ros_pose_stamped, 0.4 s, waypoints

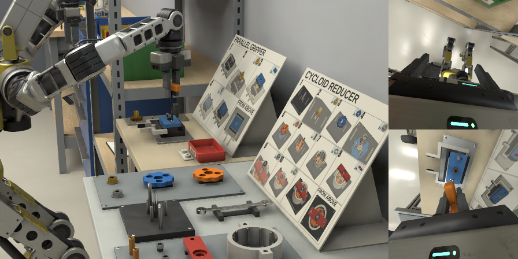R 434 -376 139, 0 -1 -100, 96 29 0, 17. L 255 114 224, 0 0 -100, 0 -100 0, 110. Base. Camera -194 -2085 584, 36 89 -29, 92 -38 -1
right_pose: {position: {x: 0.4341, y: -0.3763, z: 0.1385}, orientation: {x: 0.596, y: 0.803, z: -0.002, w: 0.003}}
right_gripper: {position: 0.0173}
left_pose: {position: {x: 0.2549, y: 0.1137, z: 0.2236}, orientation: {x: 1.000, y: 0.000, z: 0.000, w: 0.000}}
left_gripper: {position: 0.1100}
base: {forward: 0.0000, left: 0.0000, turn_left: 0.000}

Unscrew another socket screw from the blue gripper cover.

right_pose: {position: {x: 0.4347, y: -0.3766, z: 0.1376}, orientation: {x: 0.223, y: 0.975, z: 0.000, w: 0.001}}
right_gripper: {position: 0.0004}
base: {forward: -0.0002, left: 0.0001, turn_left: 0.000}
